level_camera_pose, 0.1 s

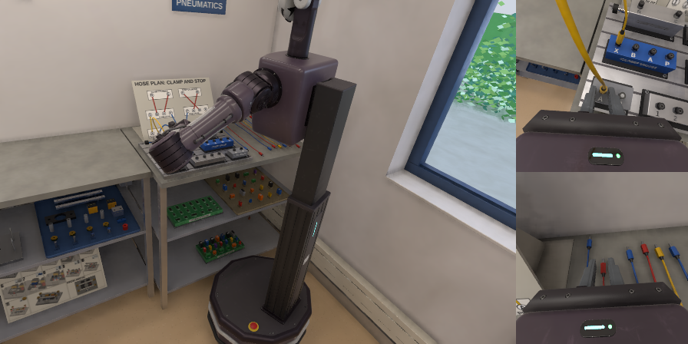R -96 722 1810, -48 57 66, 81 0 58, 22. L -272 700 1206, -43 79 43, 70 -1 71, 22. Base. Camera 1612, 7 51 86, 99 -14 0
R476681703452557566581500558022 L432675552457579543570499571022 B500500500

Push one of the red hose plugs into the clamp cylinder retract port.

L434671550
